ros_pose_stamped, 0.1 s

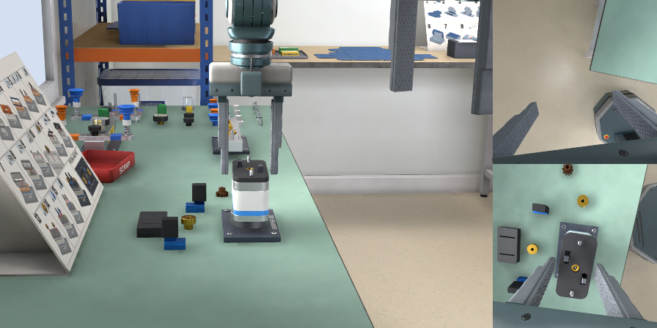R 624 -78 107, 0 0 -100, -93 36 0, 68. L 622 403 307, 0 0 -100, 0 -100 0, 128. Base. Camera 1124 1062 439, -39 -89 -26, -92 40 1
right_pose: {position: {x: 0.6239, y: -0.0775, z: 0.1071}, orientation: {x: -0.565, y: 0.825, z: 0.000, w: 0.002}}
right_gripper: {position: 0.0680}
left_pose: {position: {x: 0.6223, y: 0.4029, z: 0.3069}, orientation: {x: 1.000, y: 0.000, z: -0.002, w: 0.001}}
left_gripper: {position: 0.1280}
base: {forward: 0.0000, left: 0.0000, turn_left: 0.000}

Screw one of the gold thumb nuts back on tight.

right_pose: {position: {x: 0.6232, y: -0.0776, z: 0.1242}, orientation: {x: -0.565, y: 0.825, z: 0.000, w: 0.002}}
left_pose: {position: {x: 0.6219, y: 0.4033, z: 0.3071}, orientation: {x: 1.000, y: 0.000, z: -0.001, w: 0.001}}
base: {forward: -0.0001, left: 0.0000, turn_left: 0.000}
